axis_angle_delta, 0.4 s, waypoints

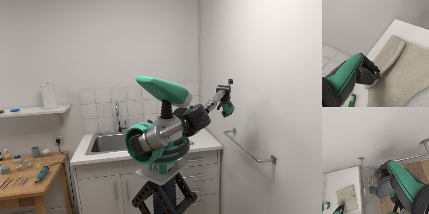R 180 352 1310, -71 45 -54, 70 38 -60, 21, tips 15 22 124, 15 72 125, 6 44 74, -10 40 66, -22 39 60. L -394 547 965, -3 44 -90, -61 -72 -33, 0, tips 15 -39 125, 21 -54 127, 2 -49 126, -13 -47 122, -28 -49 109. Camera 705 -942 1689, -59 77 -24, 80 60 -5

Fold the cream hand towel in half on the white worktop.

right position: 0.0 0.0 0.0; gripper: 2.1; thumb: 0.0 0.0 0.0; index: 0.0 0.0 0.0; middle: 0.0 0.0 0.0; ring: 0.0 0.0 0.0; little: 0.0 0.0 0.0
left position: -1.7 -2.5 -1.7; rotation: 0.11 -0.84 0.53 1.9; gripper: 0.0; thumb: 0.6 -4.2 -2.5; index: -0.3 2.6 -1.3; middle: 0.3 1.3 -0.8; ring: 0.0 -0.1 0.0; little: 0.0 -0.1 0.0
